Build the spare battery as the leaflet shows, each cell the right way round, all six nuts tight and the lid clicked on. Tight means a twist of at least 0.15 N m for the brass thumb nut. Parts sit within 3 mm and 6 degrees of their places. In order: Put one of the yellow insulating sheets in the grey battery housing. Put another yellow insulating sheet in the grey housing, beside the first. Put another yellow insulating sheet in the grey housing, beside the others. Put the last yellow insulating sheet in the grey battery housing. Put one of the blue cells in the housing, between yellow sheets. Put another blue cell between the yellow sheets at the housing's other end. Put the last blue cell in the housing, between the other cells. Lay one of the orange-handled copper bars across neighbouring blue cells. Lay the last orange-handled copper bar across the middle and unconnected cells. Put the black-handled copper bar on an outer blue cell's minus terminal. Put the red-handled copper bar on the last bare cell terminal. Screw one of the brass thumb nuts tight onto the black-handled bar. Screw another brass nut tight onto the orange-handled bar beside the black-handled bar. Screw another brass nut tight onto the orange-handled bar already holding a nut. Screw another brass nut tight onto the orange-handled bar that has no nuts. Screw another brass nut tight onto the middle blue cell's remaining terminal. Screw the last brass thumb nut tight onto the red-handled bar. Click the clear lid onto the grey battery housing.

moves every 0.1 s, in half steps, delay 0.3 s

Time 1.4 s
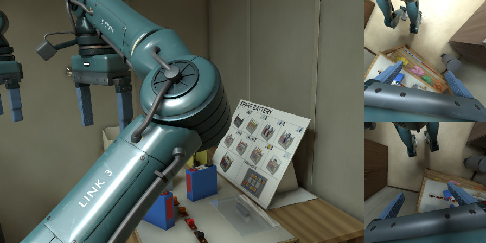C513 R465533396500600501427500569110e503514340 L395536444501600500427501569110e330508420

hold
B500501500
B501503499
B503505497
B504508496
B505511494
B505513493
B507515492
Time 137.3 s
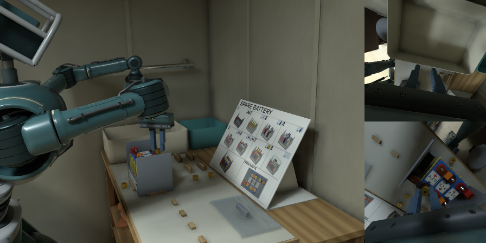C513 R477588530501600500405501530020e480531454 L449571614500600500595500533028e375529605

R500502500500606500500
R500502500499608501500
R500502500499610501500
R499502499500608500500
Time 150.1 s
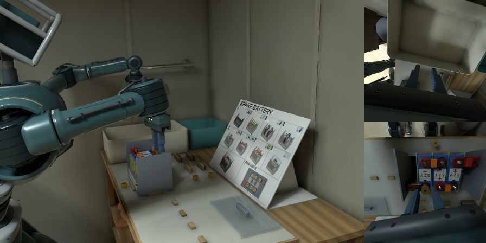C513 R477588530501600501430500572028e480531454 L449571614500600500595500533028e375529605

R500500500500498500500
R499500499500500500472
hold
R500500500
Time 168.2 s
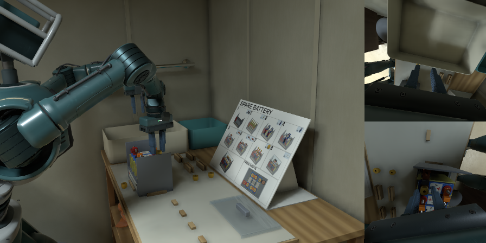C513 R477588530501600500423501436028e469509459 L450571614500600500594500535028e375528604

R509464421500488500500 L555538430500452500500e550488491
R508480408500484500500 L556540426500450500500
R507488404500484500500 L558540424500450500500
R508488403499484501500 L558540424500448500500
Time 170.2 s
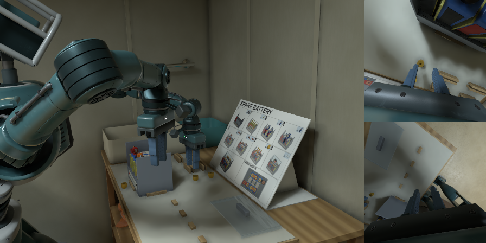C513 R484571454499600500457500410028e465507381 L507609539500600502449498586036e438534566

L501504499
hold
hold
hold
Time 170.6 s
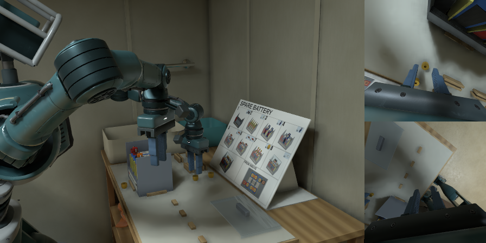C513 R484571454499600500457500410028e465507382 L508613538500600501445499584036e440537563

hold
L499510501
L499518501
L500524500
L500520500
L500512500
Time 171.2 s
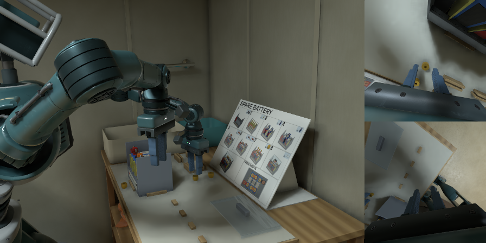C513 R484571454499600500457500410028e466507382 L508614538500600501446499584036e440538563

hold
hold
L500500500501500499464
hold
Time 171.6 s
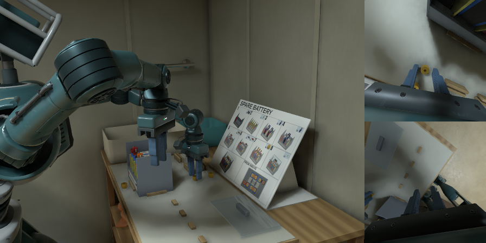C513 R484571454499600500457500410028e466507382 L508618538500600501446499584036e441540563

hold
hold
hold
hold
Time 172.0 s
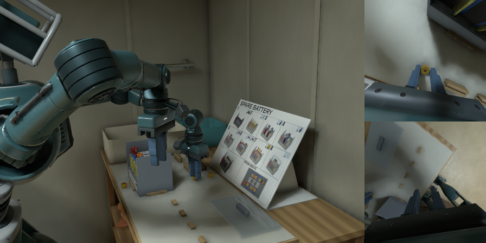C513 R484571454499600500457500410028e466507382 L508618538501600502446499584021e440540563

L500486500
L497466500499498501500
L490440498499488501500
L480422500500476500500e481442518
L462418501500454500500
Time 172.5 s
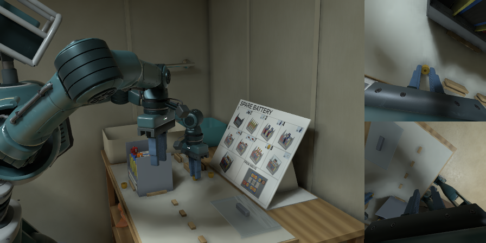C513 R484571454499600500457500410028e466507382 L508616538501600502445499584020e440538564

L443424499500434500500
L431432501501420501500
L425440500500414503500e447432532
L422442500499410501500e445430526
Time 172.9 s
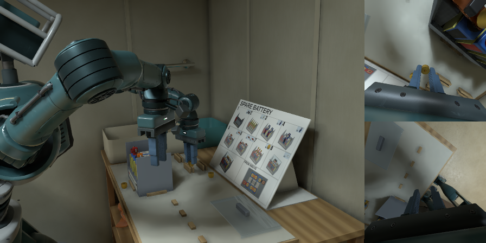C513 R484571454499600500457500410028e466507382 L501599538501600502425500566020e433524570

L422444500499410501500e442436523
L426458499501414501500e446448519
L435476499501422501500e455460514
L459502501499452501500e474480508
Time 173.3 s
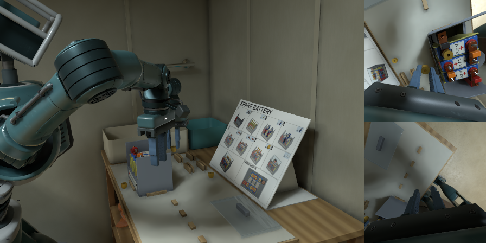C513 R484571454499600500457500410028e466507382 L485586539501600502400501506020e421509576

L483520500499480501500
L496518501
L500508500
L500504500
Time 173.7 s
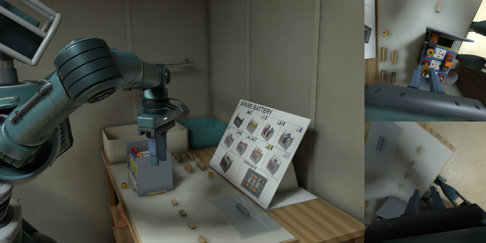C513 R484571454499600500457500410028e466507382 L473583539500600502408501461020e415504579

hold
hold
hold
hold
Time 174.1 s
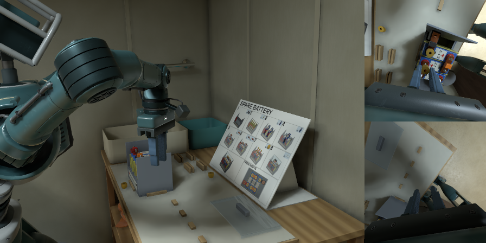C513 R484571454499600500457500410028e466507382 L473585539500600502409501460020e415505579

L500504500
L499510501
L499512501
L501510501
L500508500
L500506500
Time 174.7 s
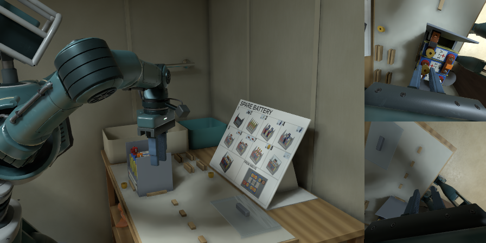C513 R484571454499600500457500410028e466507382 L473587539500600503408501460020e415505579

hold
hold
hold
L500504500
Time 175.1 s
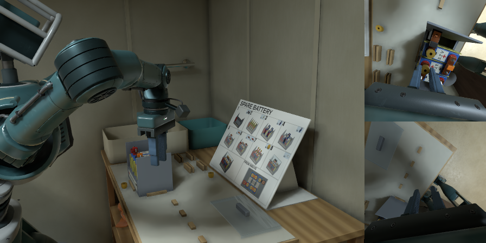C513 R484571454499600500457500410028e466507382 L473588539500600502408501460020e416506579

L500508500500506500500
L500506500501546501500
L500502500501588501500e503518511
R500500500 L500502500500606500500
L499502501500608500500e498522516
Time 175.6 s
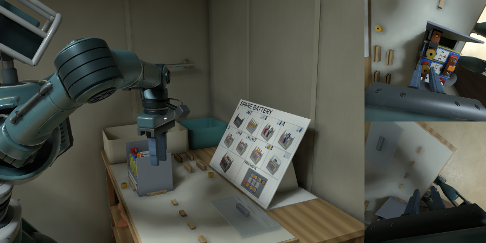C513 R484571454499600500457500410028e466507382 L473589539500600503406501466020e416507579

L499502501500608500500
L499502501499610501500e500520511
L499502501499610501500
L499502501500610500500
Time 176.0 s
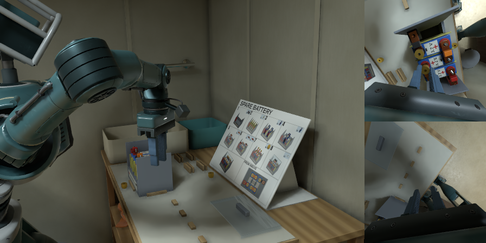C513 R484571454499600500457500410028e466507382 L473589539501600503410499543019e416512583

L499502501501610501500e503518509
L499502501501608501500
L499502501501608501500
L499502501501608501500e501514504
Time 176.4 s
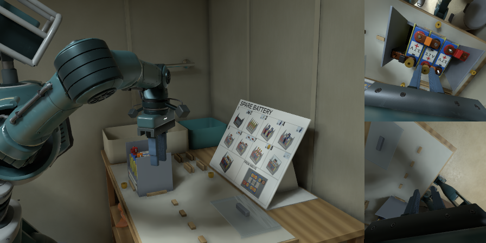C513 R484571454499600500457500410028e465507382 L473589539501600502473498596019e416516585

L499502501501608501500
L499502501501610501500
L499502504501610501500e501514504
L499502504500608500500
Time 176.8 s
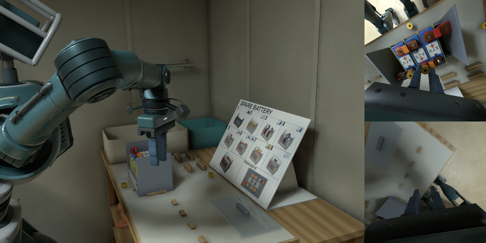C513 R484571454499600500457500410028e465507382 L473589539501600502552498585019e416520587

L500502503501608501500e501512504
L500502503501610501500
L500502503501610501500e501508501
L500502503501608501500
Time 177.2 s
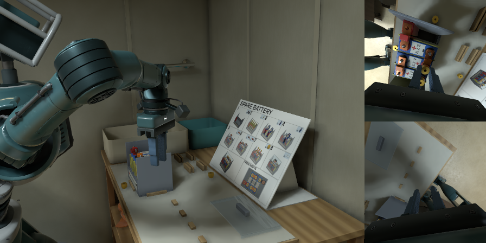C513 R484571454499600500457500410028e465507382 L473589539501600501596499529019e416523588

L500502503501610501500
L499500504500610503500e503512503
L499500504500608503500
L500502503501608501500e503506500
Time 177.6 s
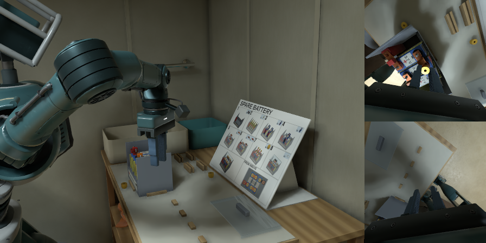C513 R484571454499600500457500410028e465507382 L473589539500600502579501439019e417527589

L500500503500610500500
L500502503500602500514
L500502503501562501509
L499500501501522501500
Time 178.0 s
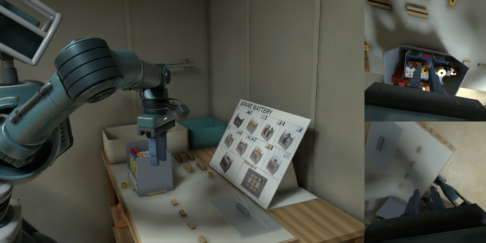C513 R484571454499600500457500410028e466507382 L473589539500600502508502400019e417529589

Le499492499
hold
hold
hold
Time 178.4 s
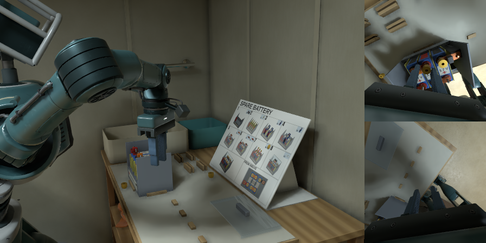C513 R484571454499600500457500410028e466507382 L473589539499600503470502405028e417529589

hold
L501498499500454500500
L501498499501408499500
L500498500501392499500e499488499
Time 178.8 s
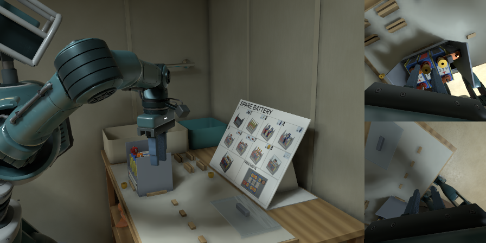C513 R484571454499600500457500410028e465507382 L473589539499600503470502405028e417529589

L500498500501392499500
L501498499501392499500e499484496
L501500499500390500500
L500500500500390500500e497486497
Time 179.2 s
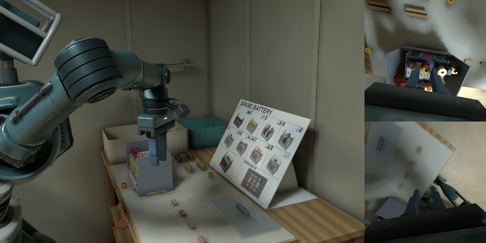C513 R484571454499600500457500410028e466507382 L473589539500600503535503406028e417528589

L500500500501392499500
L499500499501392499500
L499500499500392500500e499484496
L500500500500392500500
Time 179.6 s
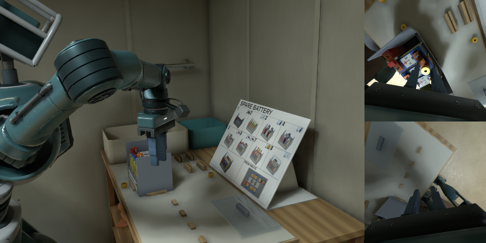C513 R484571454499600500457500410028e465507382 L473589539500600503596501472028e417524588

L501500499501390499500
L501500499501390499500e500486494
L500500500500392500500
L500500500500392500500e499482493
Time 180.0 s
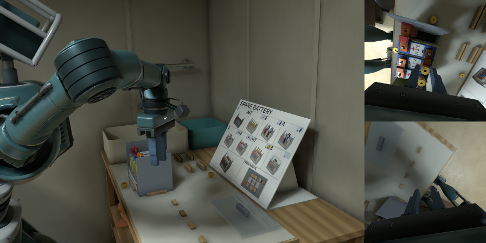C513 R484571454499600500457500410028e466507382 L473589539500600503585499552028e417522587

L500500500500392500500
L500498497500390500500
L501500499500390500500e497478491
L501500499501390499500
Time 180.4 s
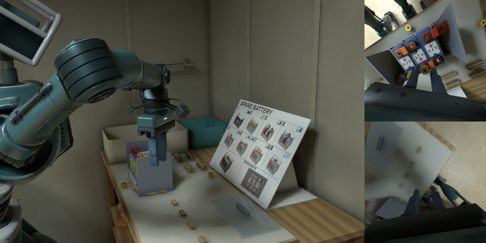C513 R484571454499600500457500410028e466507382 L473589539500600502519498598028e417518586

L500500500501392499500
L500500500499392499500e497482491
L500500500499392499500
L500500497500392500500
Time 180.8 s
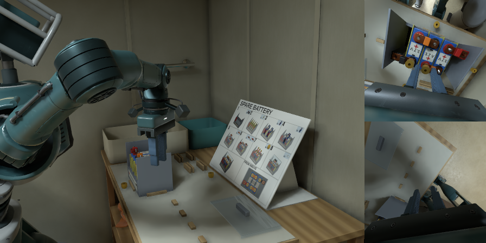C513 R484571454499600500457500410028e466507382 L473589539500600503439498580028e417514584

L500500497500392500500e500476486
L500500500500390500500
L500498500500400500500e497476483
L500500500500438500500
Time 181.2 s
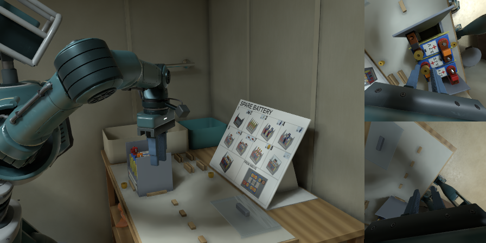C513 R484571454499600500457500410028e466507382 L473589538500600502400500509028e416509581

hold
hold
L500500500500500500472
hold
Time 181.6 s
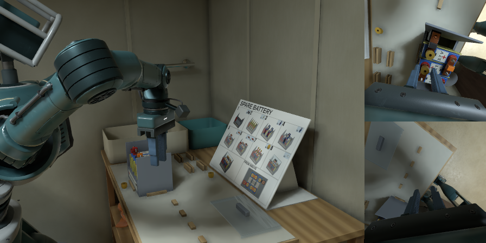C513 R484571454499600500457500410028e465507382 L473589538500600502408501461028e416506578

hold
hold
hold
hold
